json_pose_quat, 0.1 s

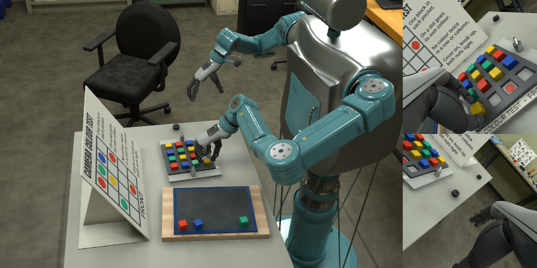R 353 -323 78, -11 0 -99, 99 0 -11, 96, tips 15 -12 123, 21 106 124, 4 106 125. L 453 -5 39, 0 0 -100, -100 7 0, 15, tips 15 -27 124, 15 -68 126, 7 -45 63. Base. Camera 837 1112 1024, -25 -76 -60, -95 30 2
{"right": {"position": [0.353, -0.323, 0.078], "rotation": [0.039, -0.706, -0.706, 0.038], "gripper": 0.096, "thumb": [0.015, -0.012, 0.123], "index": [0.021, 0.106, 0.124], "middle": [0.004, 0.106, 0.125]}, "left": {"position": [0.453, -0.005, 0.039], "rotation": [0.001, -0.682, 0.731, -0.001], "gripper": 0.015, "thumb": [0.015, -0.027, 0.124], "index": [0.015, -0.068, 0.126], "middle": [0.007, -0.045, 0.063]}, "base": [0.000, 0.000, 0.000]}

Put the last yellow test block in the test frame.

{"right": {"position": [0.353, -0.323, 0.077]}, "left": {"position": [0.453, -0.005, 0.049], "index": [0.014, -0.070, 0.126]}}
